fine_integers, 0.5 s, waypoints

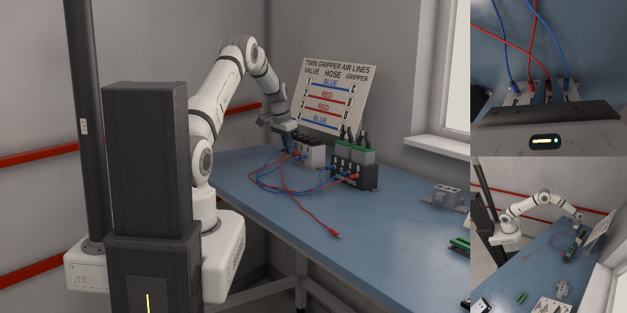R 760 -184 53, 16 -20 -97, 77 64 0, 11. Base. Camera -984 -328 539, 94 19 -28, 19 -98 -2
75956,-18381,5266,12360,26239,-1648,1101,0,0,0

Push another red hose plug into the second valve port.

75884,-18362,5329,12365,26241,-1647,2401,-11,-1,-1
